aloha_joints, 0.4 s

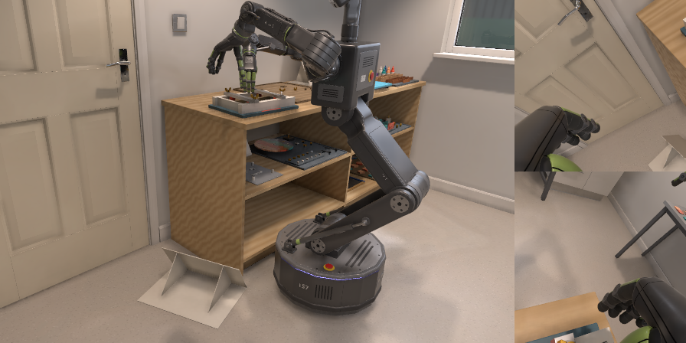R joints 90 8 -79 77 118 -79 -52, 407 97 943, -3 -2 -100, -52 85 0, 84, tips 15 -3 124, 20 95 126, 4 97 125, -12 97 122, -27 95 107. L joints 67 121 -39 126 109 -71 15, 283 432 1057, 0 0 -100, -100 0 0, 96, tips 15 12 123, 21 -106 124, 4 -106 125, -13 -107 122, -28 -104 102. Torso joints 326. Base. Camera -586 1580 1254, 50 -78 -37, -83 -55 3
[1.169, 2.111, -0.675, 2.198, 1.909, -1.246, 0.257, 1.00, 0.015, 0.012, 0.123, 0.021, -0.106, 0.124, 0.004, -0.106, 0.125, -0.013, -0.107, 0.122, -0.028, -0.104, 0.102, 1.565, 0.142, -1.383, 1.347, 2.055, -1.373, -0.909, 0.88, 0.015, -0.003, 0.124, 0.020, 0.095, 0.126, 0.004, 0.097, 0.125, -0.012, 0.097, 0.122, -0.027, 0.095, 0.107, 0.326, 0.000, 0.000, 0.000]

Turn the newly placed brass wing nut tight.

[1.169, 2.111, -0.675, 2.197, 1.909, -1.246, 0.256, 1.00, 0.015, 0.012, 0.123, 0.021, -0.106, 0.124, 0.004, -0.106, 0.125, -0.013, -0.107, 0.122, -0.028, -0.104, 0.102, 1.528, 0.166, -1.399, 1.380, 2.086, -1.421, -0.880, 0.64, 0.015, 0.004, 0.124, 0.021, 0.089, 0.125, 0.004, 0.089, 0.125, -0.013, 0.090, 0.122, -0.028, 0.092, 0.108, 0.326, 0.000, 0.000, 0.000]
